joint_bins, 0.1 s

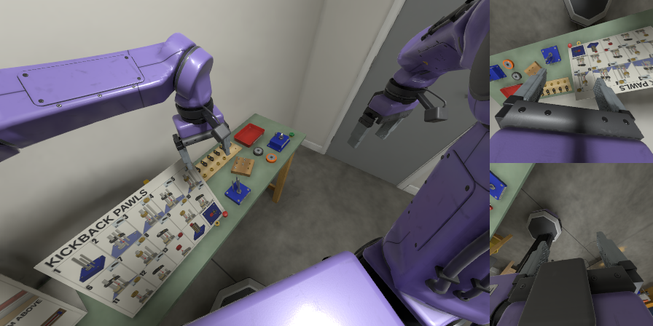R joints 170 -9 -49 111 38 -82 -30, 341 -478 372, 0 0 -100, 0 -100 0, 94. L joints 130 10 76 86 95 107 -135, 432 -39 369, 0 0 -100, -14 99 0, 91. Torso joints 835. Base. Camera 123 -28 687, 61 -22 -76, -35 -94 0

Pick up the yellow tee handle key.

128 128 128 128 128 128 128 255 128 135 124 129 126 128 148 247 128 128 128 128
